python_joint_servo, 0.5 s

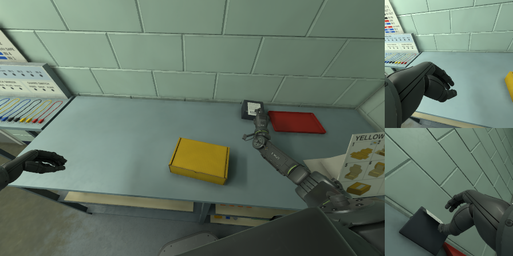R joints 14 42 -25 61 -91 -39 144, 596 -522 897, 78 -39 -49, 44 -23 87, 37, tips 12 15 104, 20 64 105, 5 65 105, -8 34 55, -18 33 50. L joints 62 99 -78 127 81 -27 53, 431 312 1058, 9 -56 -82, -99 -17 0, 9, tips 13 -29 105, 17 -50 105, 4 -50 105, -11 -50 102, -23 -52 92. Torso joints 797. Base. Head -15 49. Camera 127 -21 1464, 63 -17 -75, -27 -96 0
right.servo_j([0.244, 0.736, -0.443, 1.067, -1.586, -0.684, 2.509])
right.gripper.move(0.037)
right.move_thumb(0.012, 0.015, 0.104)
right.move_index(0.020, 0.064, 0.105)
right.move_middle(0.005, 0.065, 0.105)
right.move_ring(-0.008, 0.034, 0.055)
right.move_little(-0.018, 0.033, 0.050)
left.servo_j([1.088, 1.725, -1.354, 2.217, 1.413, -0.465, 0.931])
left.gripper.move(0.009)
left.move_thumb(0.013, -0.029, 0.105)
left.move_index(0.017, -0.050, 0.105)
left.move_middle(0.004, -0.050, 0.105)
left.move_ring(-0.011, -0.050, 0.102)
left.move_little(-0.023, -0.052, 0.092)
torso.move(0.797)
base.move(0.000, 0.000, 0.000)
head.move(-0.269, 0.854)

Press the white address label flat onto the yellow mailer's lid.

right.servo_j([0.435, 0.663, -0.568, 0.757, -1.740, -0.687, 2.722])
right.gripper.move(0.035)
right.move_thumb(0.013, 0.016, 0.104)
right.move_middle(0.005, 0.063, 0.105)
right.move_ring(-0.009, 0.034, 0.055)
right.move_little(-0.017, 0.033, 0.049)
left.servo_j([1.088, 1.726, -1.354, 2.218, 1.414, -0.464, 0.930])
left.move_thumb(0.013, -0.028, 0.105)
left.move_middle(0.004, -0.050, 0.106)
left.move_ring(-0.011, -0.051, 0.102)
head.move(-0.268, 0.854)
